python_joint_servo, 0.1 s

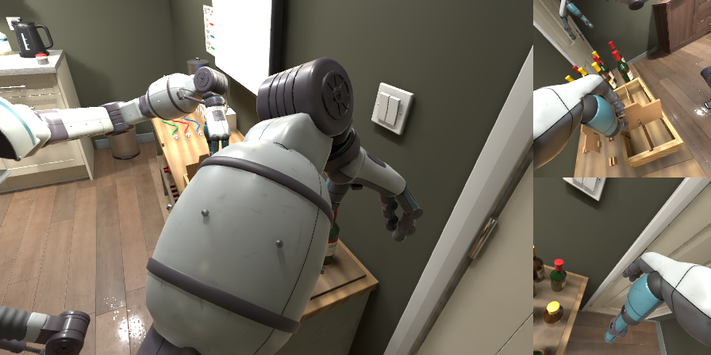R joints 118 37 -52 96 -124 99 -136, 852 -172 1069, 0 0 -100, 100 0 0, 119, tips 21 -13 152, 30 130 154, 6 130 155. L joints 78 66 -23 109 107 -87 -35, 631 344 920, -7 -6 -100, -32 95 -4, 0, tips 21 -48 153, 31 -67 154, 6 -68 154. Torso joints 280. Base. Camera 637 -504 1397, 16 83 -54, 99 -17 4
right.servo_j([2.055, 0.649, -0.908, 1.677, -2.167, 1.723, -2.371])
right.gripper.move(0.119)
right.move_thumb(0.021, -0.013, 0.152)
right.move_index(0.030, 0.130, 0.154)
right.move_middle(0.006, 0.130, 0.155)
left.servo_j([1.363, 1.151, -0.409, 1.898, 1.870, -1.516, -0.605])
left.gripper.move(0.000)
left.move_thumb(0.021, -0.048, 0.153)
left.move_index(0.031, -0.067, 0.154)
left.move_middle(0.006, -0.068, 0.154)
torso.move(0.280)
base.move(0.000, 0.000, 0.000)

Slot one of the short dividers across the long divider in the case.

left.servo_j([1.360, 1.143, -0.415, 1.884, 1.873, -1.522, -0.608])
left.move_thumb(0.022, -0.057, 0.150)
left.move_index(0.030, -0.062, 0.152)
left.move_middle(0.006, -0.066, 0.153)
